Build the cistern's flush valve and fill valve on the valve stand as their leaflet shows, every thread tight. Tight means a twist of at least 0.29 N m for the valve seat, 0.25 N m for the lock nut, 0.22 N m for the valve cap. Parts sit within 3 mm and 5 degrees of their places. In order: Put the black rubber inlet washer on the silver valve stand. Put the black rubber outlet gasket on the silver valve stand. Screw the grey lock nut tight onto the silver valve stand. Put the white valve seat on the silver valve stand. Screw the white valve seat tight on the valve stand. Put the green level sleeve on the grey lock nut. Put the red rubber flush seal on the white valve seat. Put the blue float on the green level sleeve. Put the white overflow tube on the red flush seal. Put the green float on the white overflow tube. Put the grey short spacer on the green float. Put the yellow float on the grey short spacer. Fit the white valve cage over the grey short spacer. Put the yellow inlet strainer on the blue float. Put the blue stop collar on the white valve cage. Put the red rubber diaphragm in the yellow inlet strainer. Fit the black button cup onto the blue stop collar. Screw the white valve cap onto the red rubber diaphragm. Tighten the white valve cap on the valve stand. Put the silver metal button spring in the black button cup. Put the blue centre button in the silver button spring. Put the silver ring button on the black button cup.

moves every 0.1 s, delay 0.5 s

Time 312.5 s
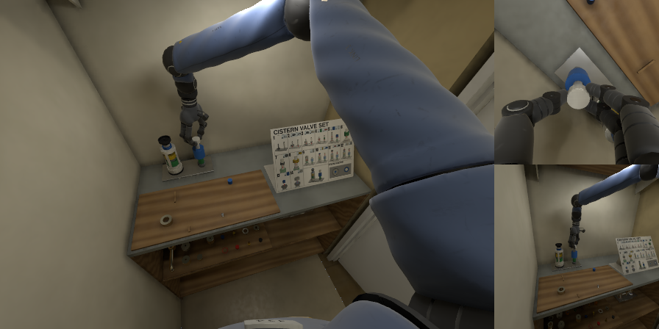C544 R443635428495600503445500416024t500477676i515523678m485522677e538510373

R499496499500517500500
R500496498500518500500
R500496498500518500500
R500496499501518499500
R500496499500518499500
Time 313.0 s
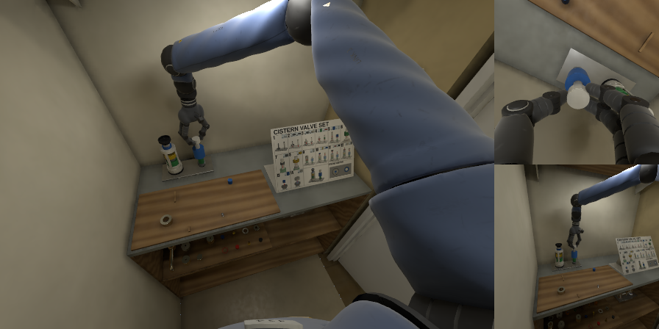C544 R443635428496600505421500439024t500476676i515523678m485522677e539513374

R500496498500517500500e495505501
R500496498500516500500
R500496499501510500500
hold
hold
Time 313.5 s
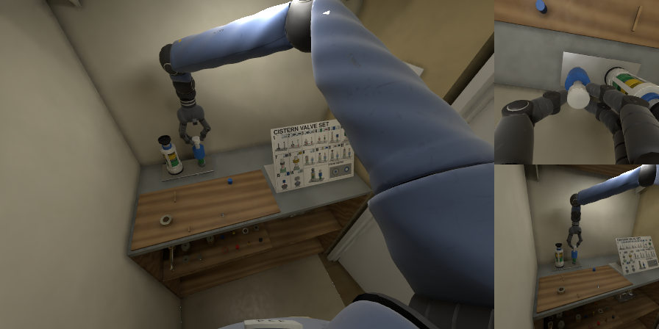C544 R443635428498600506405500468024t500477676i515523678m485522678e539516375

R500496499500500499500
hold
hold
R499499499
hold
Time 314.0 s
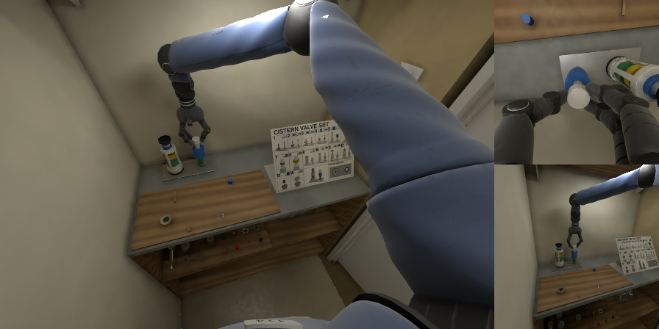C544 R443635428499600506401499489024t500477676i515524678m485522678e539518375

R500498499500500500500
hold
R499499499
hold
hold
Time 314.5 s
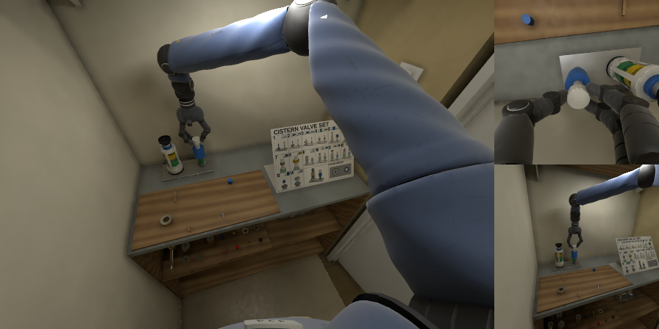C544 R443635428499600506401500489024t500477676i515524678m485522678e538518375

hold
Rt500519492i500484494m500485494
Rt500506498i500495499m500496499
Rt500499500i500501500m500501500
Rt500498500i500502500m500502500
Rt500497500i500503500m500503500
Rt500496500i500504500m500505500
Rt500491500i500509500m500510500
Rm500508500
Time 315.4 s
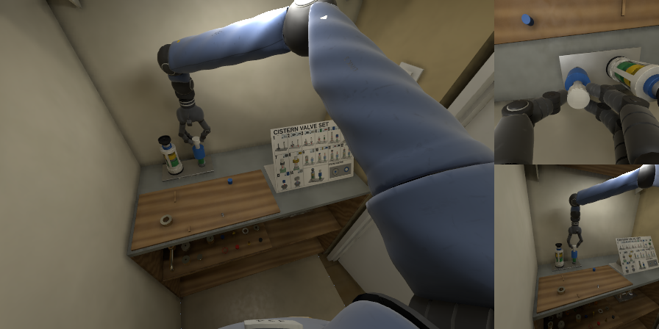C544 R443635428499600506401500489025t500476676i515524678m485523678e538518376

Ri500505500
hold
R499498498500498500500
R499497498500492500500
R500496499499486500500
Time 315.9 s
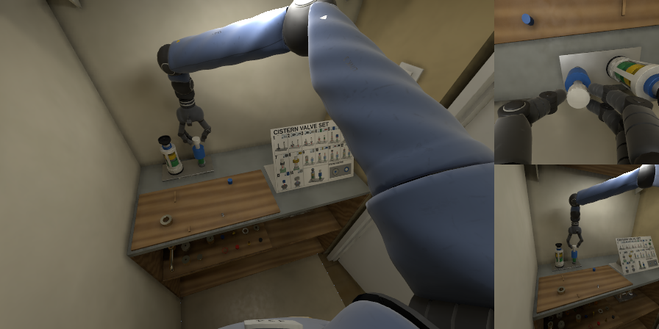C544 R443635428499600506401500489037t500470676i515530678m485529678e538518375

R500496499499483499500
R499497499499482499500
R498497499499483500500
R499498500499483500500
R499498500499482499500e492495497
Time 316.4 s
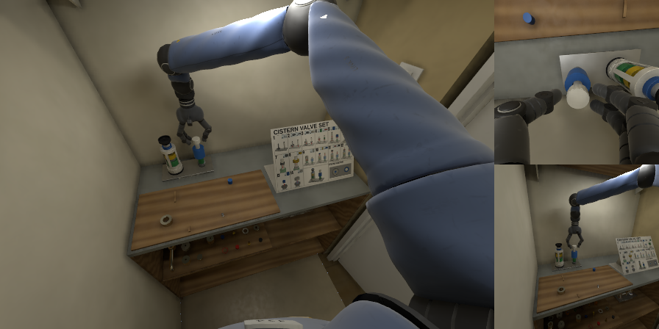C544 R443635428499600506401500484047t500465676i515535678m485534678e538518375

R499498499499482499500
R498497498500483499500
R499498498500483499500
R498498498499483499500
R499499499499483499500
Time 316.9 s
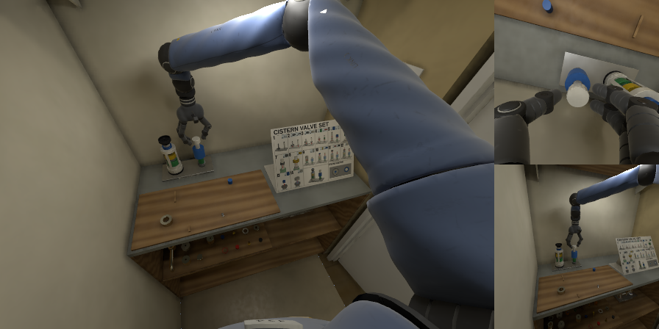C544 R443634428498600503411500454047t500465676i515535678m485534678e537515375

R499499499499482499500
R499498498499482500500
R499498498500482499500e490493495
R499498498500485499500
R496497494500491499500
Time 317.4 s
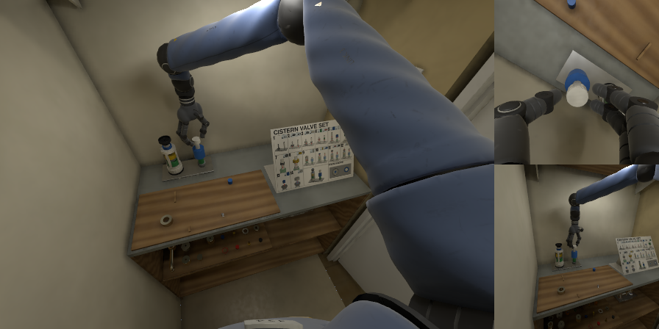C544 R443634428499600501431500428047t500465676i515535678m485534678e534512373

R498499490500497500500
R504500488
R510499487
R509499483t500501500
R504499480t500502500
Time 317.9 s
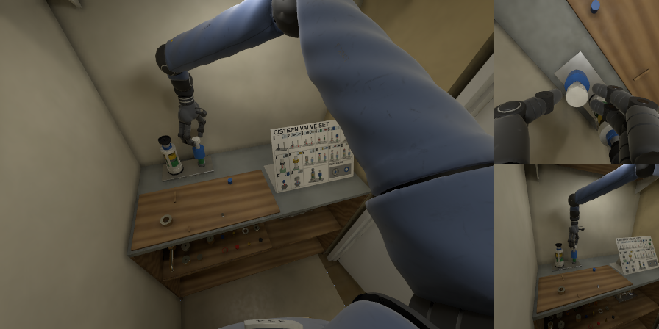C544 R442633428500600500457500410047t500465676i515535678m485534678e530508371

R497499480
R491499482t500503500
R486498484t500505500
R481498488
R477498494t500505499
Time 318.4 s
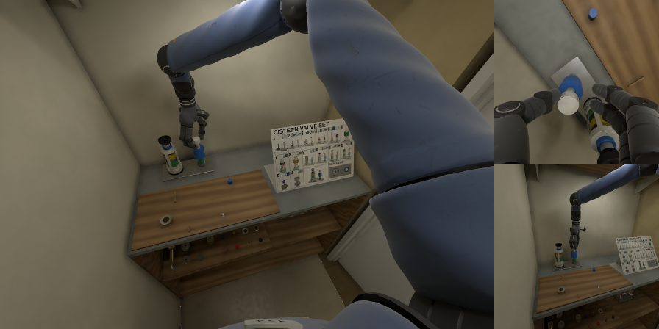C544 R445634422500600500460500409050t500462676i515535678m485534678e535506371

R476498500
R480498507t500498500
R485499511t500497501e479505497
R491499514t500495501
R494499515t500494501
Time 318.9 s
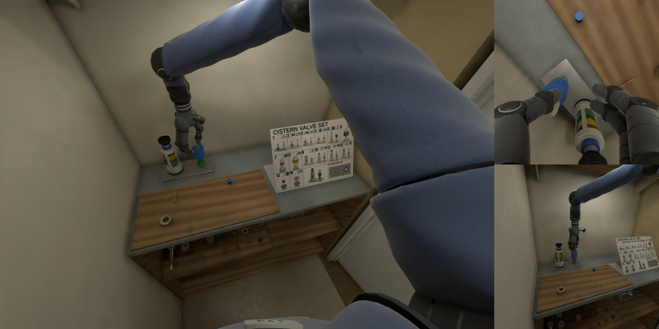C544 R441634414500600500459500409046t500466677i515535678m485534678e534506371

R493499511t500493501
R493500509t500493501
R502499516
R515499522t500501500
R527499516
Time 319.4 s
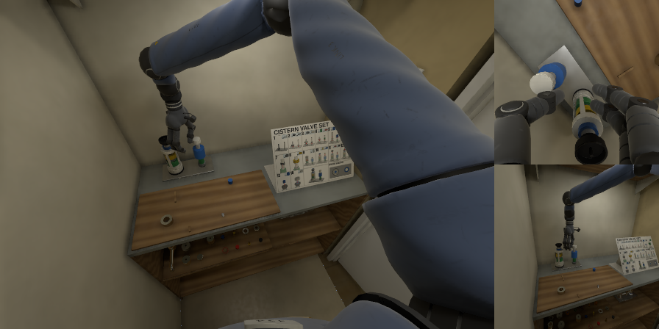C544 R433633418500600500460500409043t500469676i515535678m485534678e525507369

R531499505
R520497499
hold
R498499498
hold
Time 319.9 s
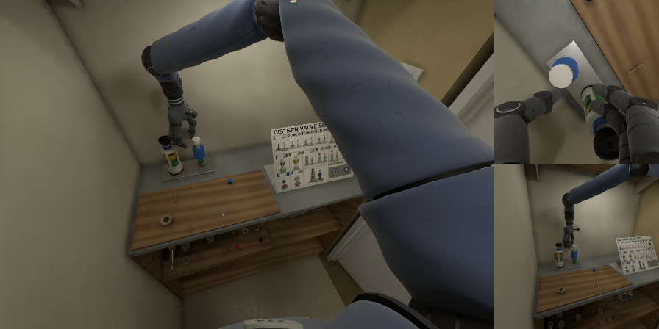C544 R434634426500600499460500409050t500462677i515535678m485534678e523510370

hold
hold
R501499499
R501500498
R500500498
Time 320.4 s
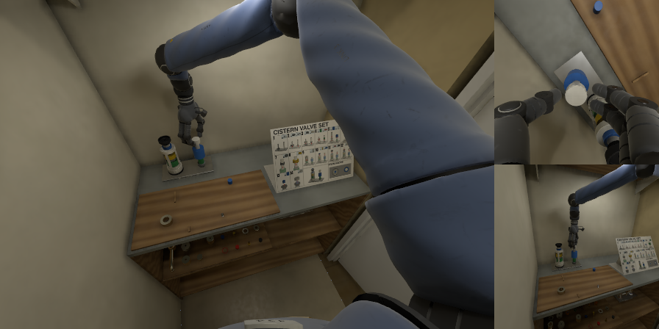C544 R442633428500600500460500408048t500464677i515535678m485534678e530508371

hold
hold
Rt500501500i500499500m500499500
R501500500502500503500t500503500i500498500
R502501500503500506500t500506499i500496499m500496499
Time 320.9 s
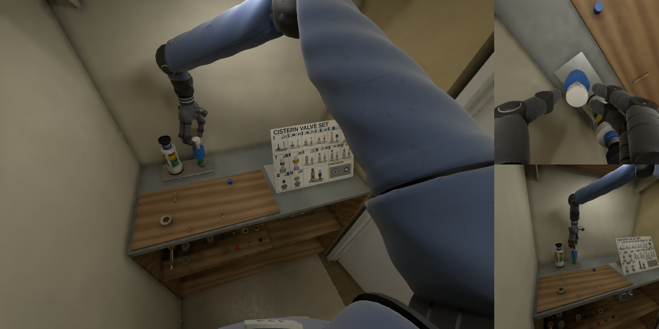C544 R443634428500600500460500409048t500464677i515535678m485534678e531509371

R503501499502500505500t500502500i500498500m500499500
Rt500499500
R498498499t500498500
hold
hold
hold
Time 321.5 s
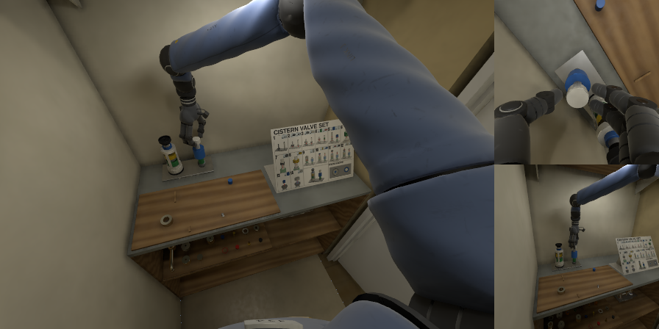C544 R443635428496600502460500409044t500467677i515533678m485533678e536509372

Rt500508500i500491500m500492500
Rt500512500i500488500m500488500
Rt500512500i500488500m500488500
Ri500497500
Rt500509496i500493497m500493497
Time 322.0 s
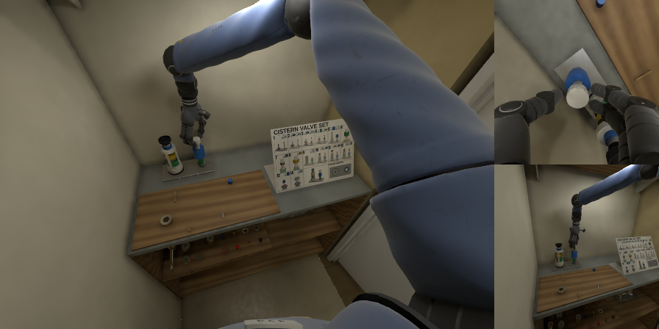C544 R443635428494600503460500408044t500466676i515532678m485533678e538509373

Rt500520491i500485494m500485494
Rt500528486i500478490m500479490
Rt500527487i500479491m500479491
Rt500528487i500477491m500477491
Rm500477492
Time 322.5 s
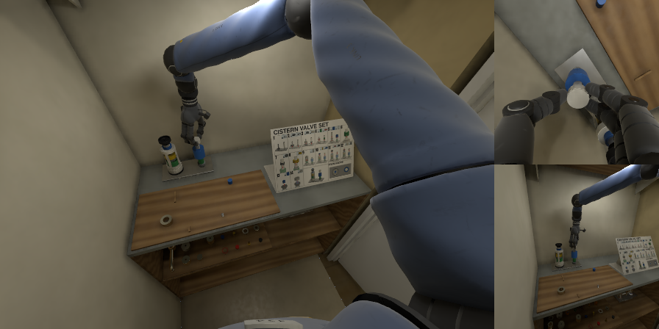C544 R443634428494600503460500408027t500475677i515523679m485524679e538509373

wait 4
R498497498
hold
hold
R498497498501507500500e498503500
R499497498501515500500
R499497498500518500500
R499497499500518500500
R499497499500518500500
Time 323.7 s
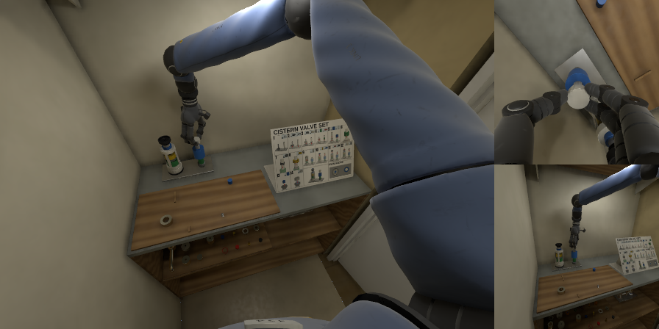C544 R443635428494600502460500408023t500477676i515522677m485523678e538509372

R499497498500518500500
R499497498500518500500e497506502
R499497498501518500500
R499497498501519500500
R499497498500518500500
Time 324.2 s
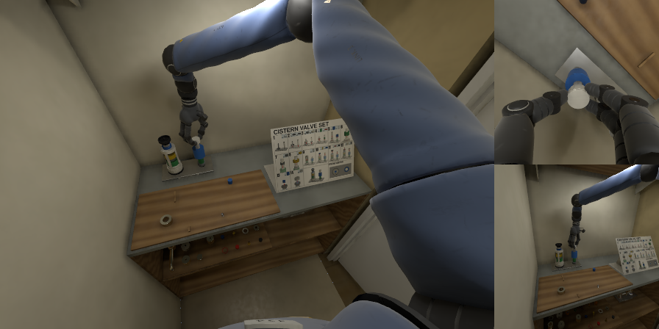C544 R443634428495600504437500422023t500477676i515522677m485524678e539511373

R499497498500514499500
R499497498500510499500
R499499499500498500500i500479492m500475490
hold
hold
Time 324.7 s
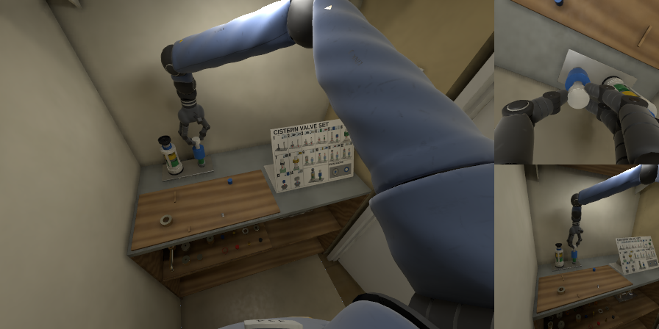C544 R443635428496600506416500446024t500476676i515522677m485524678e540514374

hold
hold
R499498499500504500500
R499499499500508500500
R499499499500510500500
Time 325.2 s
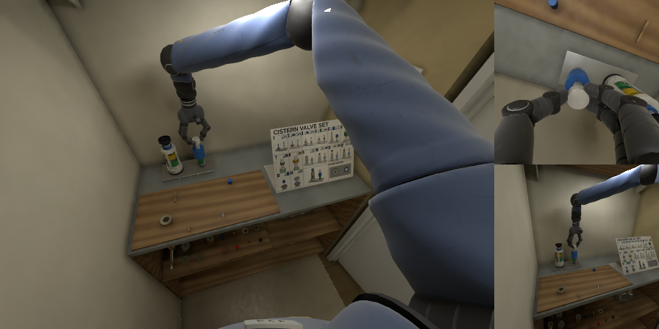C544 R443635428497600505414500450024t500476676i515521677m485524678e539515375

R499499499501509500500
R499499500501506500500
R499498500500503500500i500482493
hold
hold
R499499499500500500500
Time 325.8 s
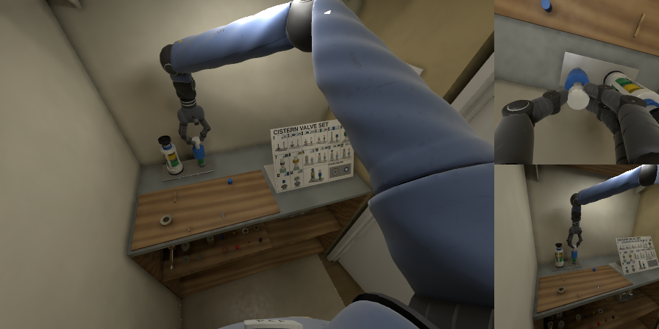C544 R443635427497600506409500459023t500477676i515520677m485524678e540516375

hold
hold
hold
Rt500518493i500489496m500484494
Rt500503499i500498499m500497499
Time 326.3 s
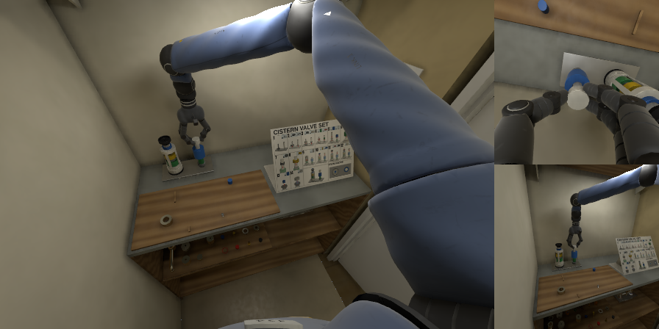C544 R443635427497600506408499461023t500477676i515519677m485524678e540517375

Rt500499500i500501500m500501500
Rt500498500i500503500m500502500
Rt500497500i500504500m500503500
Rt500495500i500509500m500506500
Rt500492500i500512500
Rt500495500
R500498498i500504501
hold
R500495498
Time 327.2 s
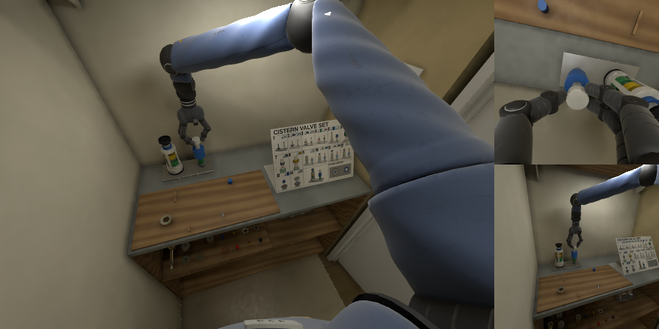C544 R443635427497600505408499461031t500472676i515523677m485528678e540517375

R500488497
R502482493
R505483486
R508489477500499500500
R511498468500498500500
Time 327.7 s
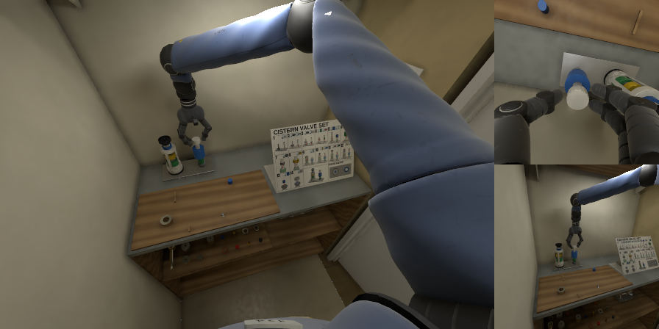C544 R443635427497600505408499461044t500466676i515533678m485532678e540517375

R513507462500498500500e521500502
R515515457499498500500e522505503
R516519454499498500500e522507503
R516521452499498500500
R516520453499498500500
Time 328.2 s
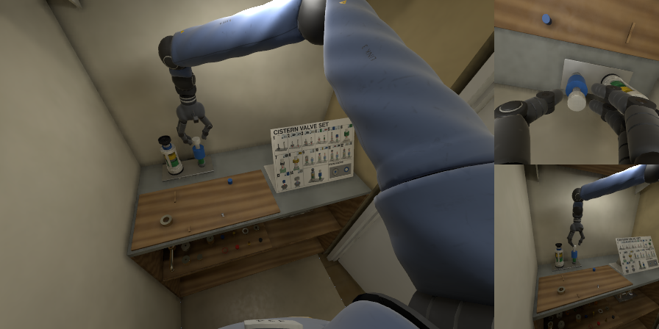C544 R446628420496600506408499460044t500466676i515533678m485532678e545512375

R518521456499498500500
R519521458498498501500e520513503
R520523458498498501500
R520524458499498500500
R521525459499498500500
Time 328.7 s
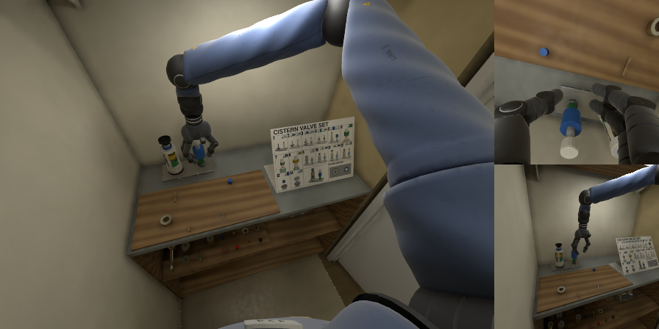C544 R454637397496600506410499457044t500466676i515533678m485533678e557513376

R520526460499498500500e512516503
R519526460499498500500
R517525463499498500500
R515523469500498500500
R511519476500498500500
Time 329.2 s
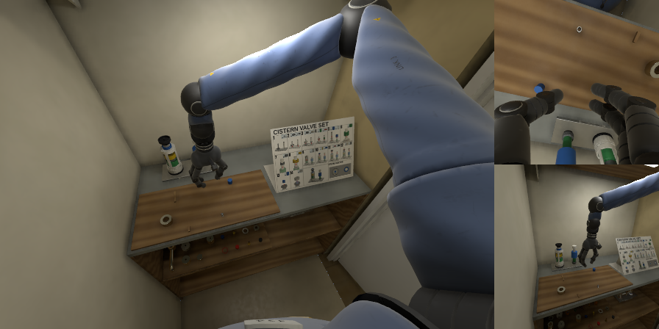C544 R465650375495600505411498454044t500466676i515533678m485533678e567520377

R507513484
R503507491
R500502496
hold
hold
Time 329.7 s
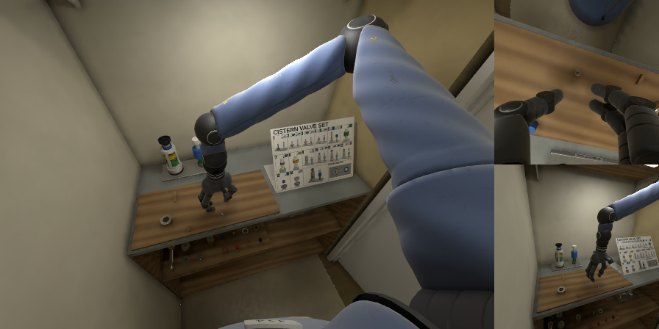C544 R474664357494600504413497451044t500466676i515533678m485533678e572529379

hold
hold
hold
R500500500
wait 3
R498505498t500506501i500493500m500493500e500504501
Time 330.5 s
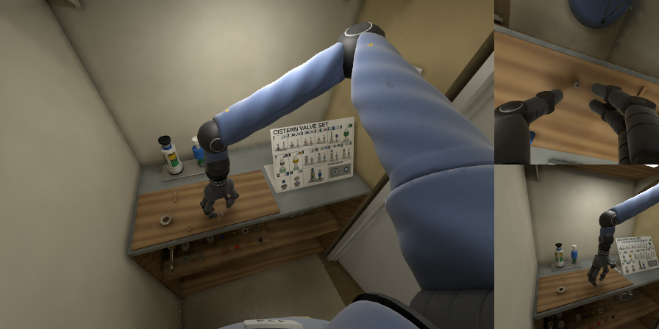C544 R476667354494600504413497450044t500466676i515533678m485533678e572533380

R497511497t500511501i500487500m500488500e497508502
R497514496t500501500i500499500m500499500e496511502
R498512497t500509497i500493498m500492498
R499507498500500500500t500505500i500496500m500495500
Rt500509497i500492498m500493498
Rt500517493i500486495m500487495
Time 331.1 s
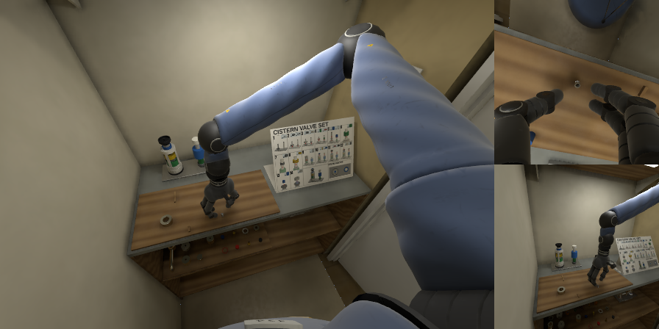C544 R476668354494600504413497450041t500468677i515531678m485531678e572533380

Rt500502500i500498500m500498500
R500499499t500496503i500502502m500502502
R501498499t500490504i500506503m500501503
R502498499m500498501
Rt500497501m500496501
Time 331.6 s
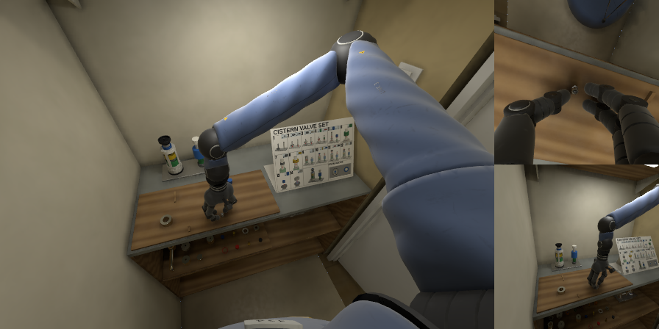C544 R475673353494600503413497450019t500479676i515521678m485520678e570537380

Rm500495500
Rm500495500
Rm500494500
Rm500495500
Rt500503499i500498499m500499499
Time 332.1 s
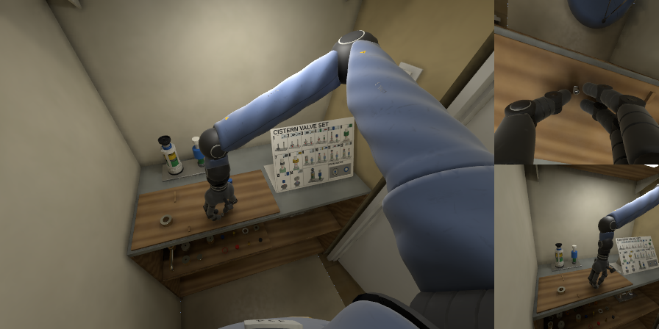C544 R476673353494600504413497450017t500479676i515520678m485516678e571537380

Rt500504499i500497499m500500499
Rt500505500i500495500m500498500
hold
Rt500504501i500496501
Rt500504500i500495500
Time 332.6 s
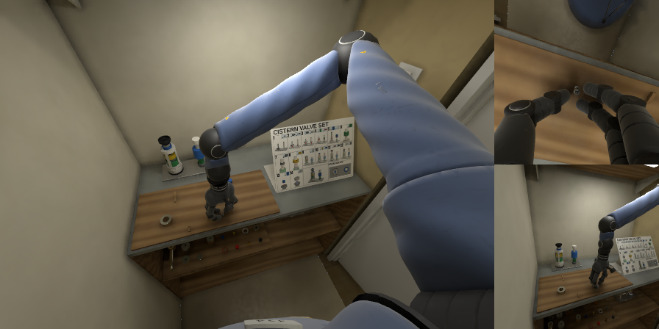C544 R476673353494600504413497450014t500478677i515520678m485509678e571537380

Rt500505500i500495500
Rt500505500i500494500
Rt500501499i500498499m500499499
Rt500501498m500498499
Ri500498498
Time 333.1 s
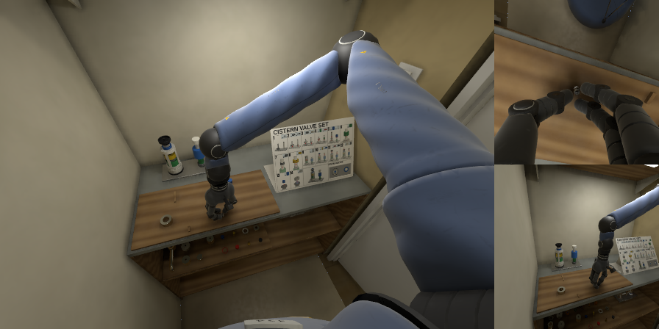C544 R476673353494600504413497450005t500483677i515515678m485507678e571537380

Rt500503499i500497499m500498500
hold
R499497498
R500494498
R498489500
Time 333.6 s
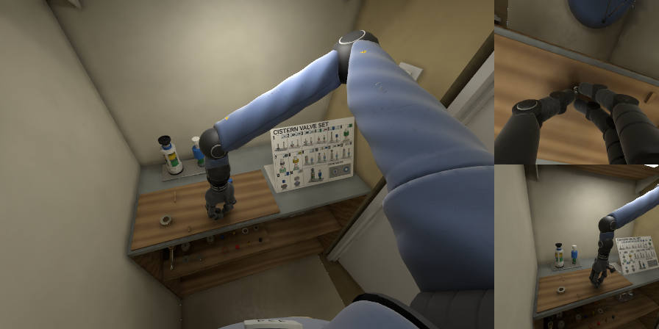C544 R476673353494600504413497450000t500486676i515512678m485505677e571537380

R494483505
R487478511499501500500
R479473518499502500500e494483498
R472471525499502500500e489482498
R468471530499502500500e486483498
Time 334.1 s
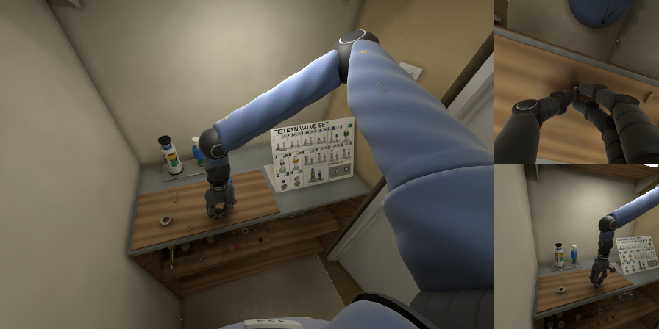C544 R476672353494600504413497450000t500487676i515513678m485504677e571536380

R466471531499502501500e485487498
R465470532500502501500e482487498
R466470533500502501500e479486497
R465470533500502501500
R465469533500502501500
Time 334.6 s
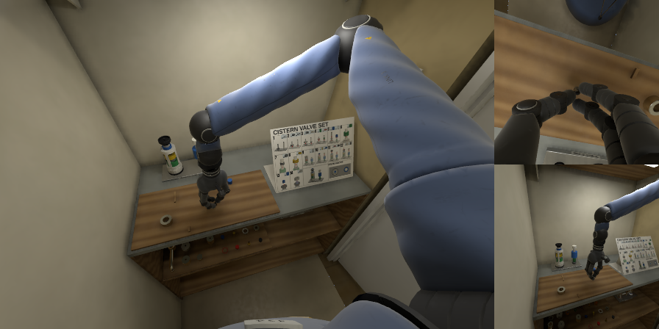C544 R468661361494600503412496452000t500487676i515513678m485504677e568528379

R465468533500502501500
R466468533500502501500
R466469533500502501500e470488494
R466469532500502500500e467488493
R466468532500502500500e465489492
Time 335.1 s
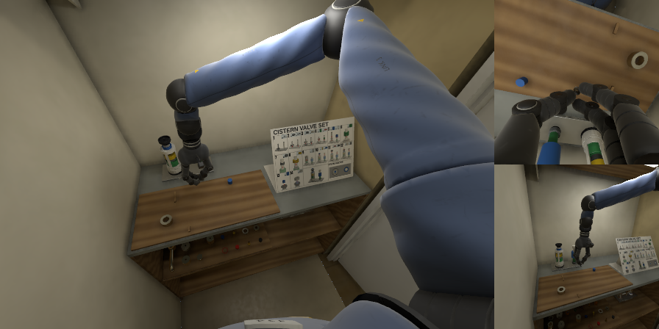C544 R450645379493600501411494455000t500487676i515513678m485504677e557520378

R466469532500502501500e463490491
R465470531500502501500
R466473530500502501500
R468479528500502501500t500501500i500496498
R474490524501502500500
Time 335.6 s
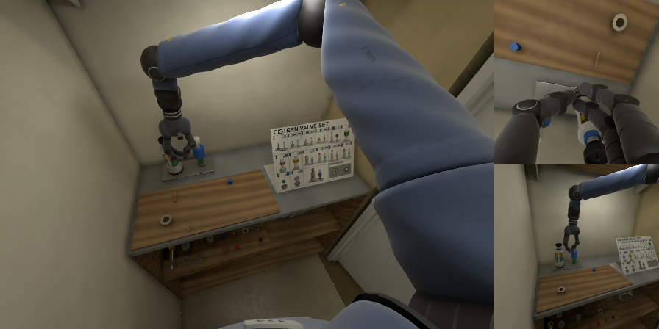C544 R432629397491600499409492459000t500487676i515513678m485504677e542513375

R481502518501502500500
R489510511
R495512505500501501500
R498509501
R500503499501501500500
